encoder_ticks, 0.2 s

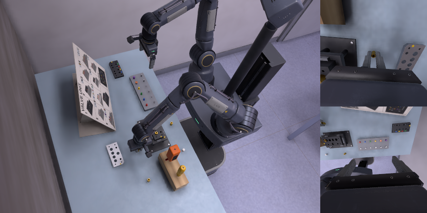R joints 5 -1 10 106 -20 77 10, 359 -266 321, 0 0 -100, 0 -100 0, 110. L joints -41 71 -45 85 35 45 81, 521 68 27, 0 0 -100, 100 -2 0, 14. Torso joints 595. Base. Camera 773 490 1349, -30 -40 -86, -90 42 12
2101,2040,2157,3252,1816,2928,2161,110,1580,2855,1532,3013,2441,2562,2975,14,595,0,0,2048

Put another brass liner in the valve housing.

2101,2040,2157,3252,1816,2928,2161,110,1580,2855,1532,3013,2441,2562,2975,7,595,0,0,2048
